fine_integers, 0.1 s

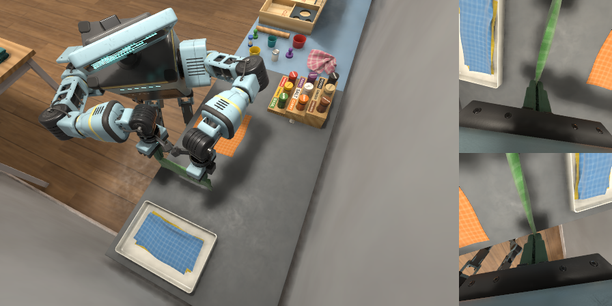R 479 79 166, 12 -8 -99, 84 -52 14, 2. L 582 247 167, 11 -8 -99, -84 52 -14, 2. Base. Camera 876 347 927, -45 0 -89, 9 100 -4
47894,7908,16608,26373,14658,995,233,58204,24701,16659,-14909,26892,-1877,228,0,0,0

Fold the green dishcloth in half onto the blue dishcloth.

48867,7207,18490,25437,14728,1578,357,58690,24402,18540,-15126,26193,-2997,293,11,-1,0
